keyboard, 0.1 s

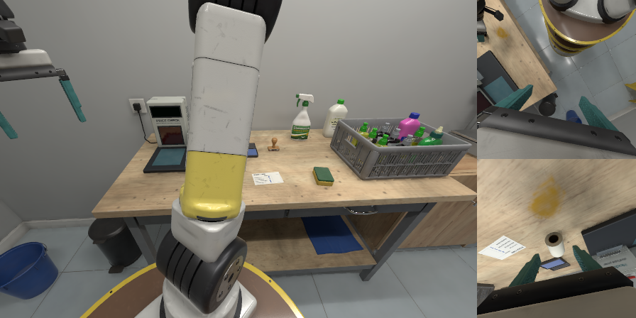R -45 444 630, 15 76 64, -97 0 23, 76. L -436 164 391, 0 100 0, -66 0 -75, 110. Camera 521, 0 56 83, 100 0 0

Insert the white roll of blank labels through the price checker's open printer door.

R> f7 w1 z3
